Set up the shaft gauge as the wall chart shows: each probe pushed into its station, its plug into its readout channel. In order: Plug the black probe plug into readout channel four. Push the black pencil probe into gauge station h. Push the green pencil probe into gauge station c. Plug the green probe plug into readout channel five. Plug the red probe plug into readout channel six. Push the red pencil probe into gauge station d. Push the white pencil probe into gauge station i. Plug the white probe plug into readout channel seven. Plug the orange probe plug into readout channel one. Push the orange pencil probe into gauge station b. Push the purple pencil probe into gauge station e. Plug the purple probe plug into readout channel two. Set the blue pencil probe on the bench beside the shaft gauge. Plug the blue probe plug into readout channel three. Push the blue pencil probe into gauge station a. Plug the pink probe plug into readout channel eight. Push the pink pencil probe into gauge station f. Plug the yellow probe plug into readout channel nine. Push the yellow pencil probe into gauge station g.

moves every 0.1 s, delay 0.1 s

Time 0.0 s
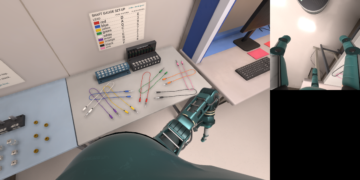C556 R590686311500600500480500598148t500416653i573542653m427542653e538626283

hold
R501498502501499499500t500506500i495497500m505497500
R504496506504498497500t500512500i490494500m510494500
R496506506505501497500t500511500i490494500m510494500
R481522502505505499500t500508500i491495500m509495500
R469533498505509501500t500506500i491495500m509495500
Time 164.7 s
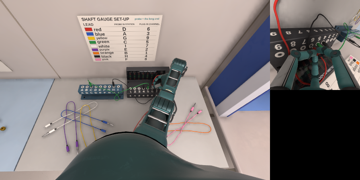C556 R531670373439576523429435527003t500497647i511507652m488507652e525616304

R500504500
R500504500
R500504500t500502499
R500504500
R500504500
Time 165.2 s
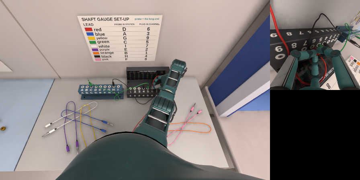C556 R531672373439576524429435526003t500497647i511507652m488507652e525616305

R500505500
hold
hold
R499503499
hold
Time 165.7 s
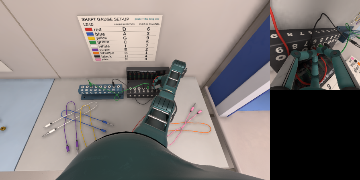C556 R531673373439576524429435526003t500497647i511507652m488507652e525616304

hold
hold
hold
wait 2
R500501500
R500500500499500499500t500496502i489494494m511494494
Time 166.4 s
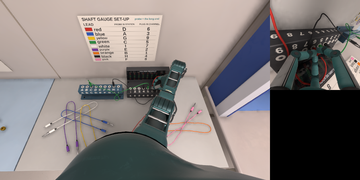C556 R531673373439576524429435526003t500497647i511507652m488507652e525616304

R499500500498500495500t500488504i499500498m501500498
R498499501496500491500t500483505i506503500m494503500
R497499501495500489500i506504501m494504501
R496498502496500489500t500491502i506504501m494504501
R495498502496500489500i503502501m495503502
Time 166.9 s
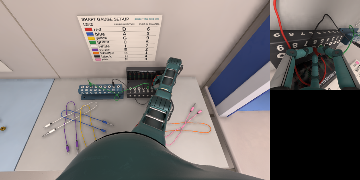C556 R531672373450584519421446530021t500481652i517510652m484509652e521616306

R496499502495500488500t500496501i501500500
R495498502495500489500
R494498502496500490500
R496499502498500493500t500502499i497498498m503498498
Rt500506498i492496497m508495496
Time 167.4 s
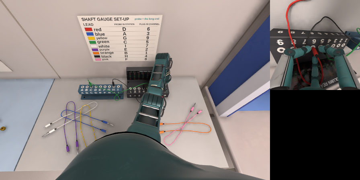C557 R528672374468594513412465533028t500477653i518511652m481511653e514615309

Rt500510496i489494495m512493494
Rt500509497i490494495m511494495
Rt500504499i495497498m506497498
Rt500497502i503502502m497501502
Rt500495502i505503503m495503503
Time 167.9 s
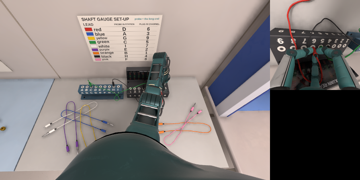C556 R528672374469594512412466533010t500485650i511506649m489506649e514615309

Rt500496502
Rm498501501
hold
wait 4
Rt500503499i496498499m504498499
Rt500513494i484491491m516491491
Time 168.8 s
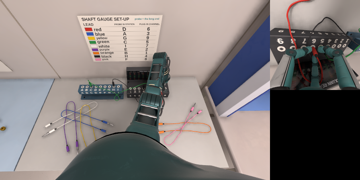C556 R528672374469594512412466533019t500481652i516509652m485508652e514615309

Rt500523487i472484480m527484480
Rt500523487i473484479m527484479
Rt500522487i473485479m526485479
Rt500523486i472484477m527484477
Rt500524484i470483475m529483475
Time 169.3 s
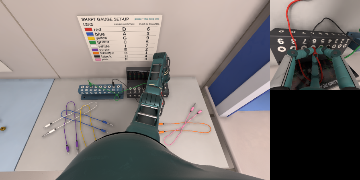C557 R528672374469594512412466533007t500487650i510506649m491505649e514615309

Rt500525484i470482474m530483474
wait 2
R500503500
R500507500
R499510500
R499514500
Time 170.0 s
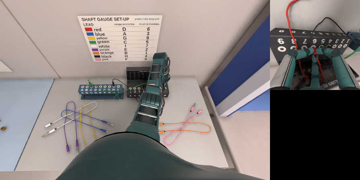C556 R529673375469594513412466533006t500487650i510506649m491505649e514615310

R499517500
R499519500
R499518499
hold
hold
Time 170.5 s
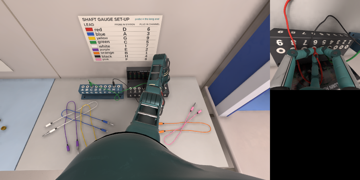C556 R529674375469594513412466533006t500488649i510506649m491505649e515615311

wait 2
R499511499
R499508499
R499505500498500501500
R500502499
R500501499
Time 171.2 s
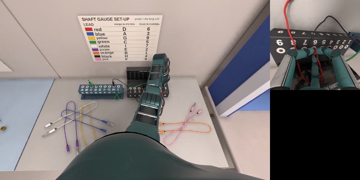C556 R529674374469594512412466533006t500487649i510506649m491505649e514614310

R500500499
hold
R500499499
hold
hold
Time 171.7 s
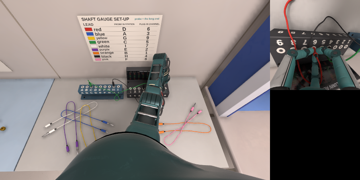C557 R529674374469594512412466533006t500487649i510506649m491505649e514615309

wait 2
R500500500m529483475
Rt500518489i476486482m523487482
Rt500505498i492495496m507496496
Rt500494502i506503502m493504502
Rt500492503i508505503m491505503
Rt500492503i508505503m491505503
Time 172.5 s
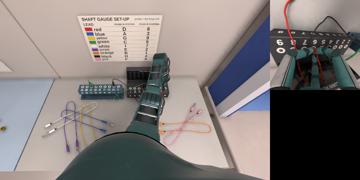C556 R529674374468594512412466533010t500485650i511507650m489506650e514614309

R500499500t500494502i505503502m492504503
R501496499t500496501i501501500m494503502
R502490499
R503484499
R504479499
